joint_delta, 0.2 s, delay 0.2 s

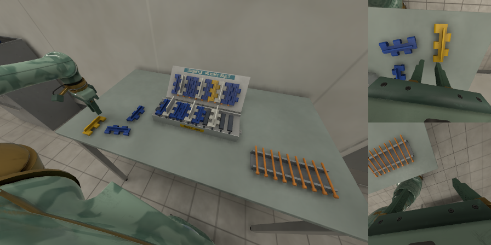R joints 124 85 -94 109 154 -140 80, 382 -457 1100, 1 0 -100, 0 -100 0, 110. L joints 76 97 -77 94 122 -96 23, 351 595 943, 1 -1 -100, 6 100 -1, 28. Torso joints 306. Base. Head 26 49. Camera 148 34 1340, 60 29 -75, 44 -90 0

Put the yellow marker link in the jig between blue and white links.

L473538466460495573508500 B500500500
